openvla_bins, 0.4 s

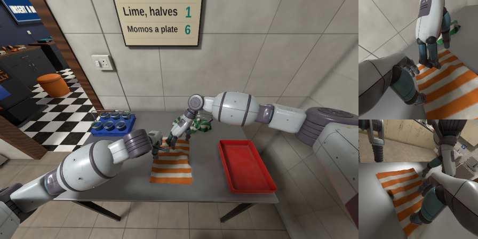R 6 132 690, 0 73 69, -85 36 -38, 73, tips 21 12 153, 30 106 155, 6 104 154. L -118 166 658, 1 73 69, -3 69 -73, 70, tips 21 -13 153, 30 -104 155, 6 -103 154. Base. Head 0 43. Camera 1502, 0 -73 -68

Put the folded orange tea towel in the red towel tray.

134 137 120 127 87 91 151 128 128 128 128 128 127 128 128 128 128 128 128 128 128 128 151 128 128 128 128 128 128 128 128 128 128 128 128 128 128
